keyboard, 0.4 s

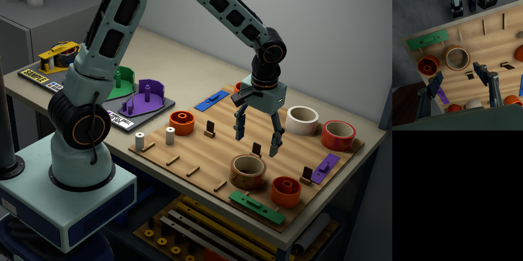R 211 824 1160, 4 100 8, -79 -2 61, 90. Base. Camera 954, 4 57 82, 100 -7 0

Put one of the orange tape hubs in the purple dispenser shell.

> d67 f16 s65 l1 z3
